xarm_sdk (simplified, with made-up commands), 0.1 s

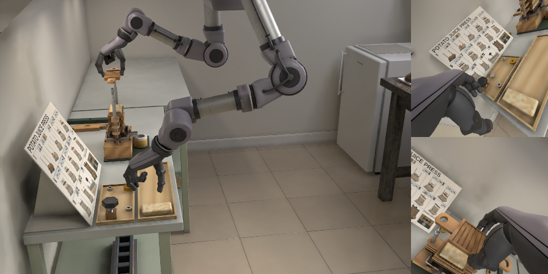R 399 -278 321, -1 0 -100, 100 0 -1, 52, tips 15 13 124, 23 80 125, 5 80 125, -12 43 56, -28 40 51. L 291 310 132, 0 0 -100, -91 42 0, 59, tips 15 -10 124, 24 -84 125, 5 -84 126, -11 -40 66, -27 -37 59. Base. Camera 276 1504 757, -12 -92 -37, -99 14 -2
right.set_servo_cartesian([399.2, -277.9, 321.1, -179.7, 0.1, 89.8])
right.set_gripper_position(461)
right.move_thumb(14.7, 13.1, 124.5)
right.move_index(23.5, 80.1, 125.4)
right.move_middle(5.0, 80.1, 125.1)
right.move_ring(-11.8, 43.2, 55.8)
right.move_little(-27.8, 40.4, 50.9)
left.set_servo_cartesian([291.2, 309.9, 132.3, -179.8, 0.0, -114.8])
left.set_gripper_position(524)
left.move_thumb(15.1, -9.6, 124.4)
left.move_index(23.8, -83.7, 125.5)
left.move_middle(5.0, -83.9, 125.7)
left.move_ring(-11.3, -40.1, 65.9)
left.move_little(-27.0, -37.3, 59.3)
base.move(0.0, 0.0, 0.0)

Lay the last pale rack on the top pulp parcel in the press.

right.set_servo_cartesian([399.2, -277.9, 316.2, -179.7, 0.1, 89.8])
right.set_gripper_position(331)
right.move_thumb(17.7, 44.1, 117.5)
right.move_index(22.5, 65.0, 123.3)
right.move_middle(5.0, 65.0, 121.1)
right.move_ring(-11.7, 42.9, 55.8)
right.move_little(-27.6, 40.5, 50.9)
left.move_thumb(14.8, -9.7, 124.4)
left.move_index(23.4, -83.2, 125.5)
left.move_middle(5.0, -83.6, 125.6)
left.move_ring(-11.5, -40.1, 65.5)
left.move_little(-27.3, -37.4, 59.1)
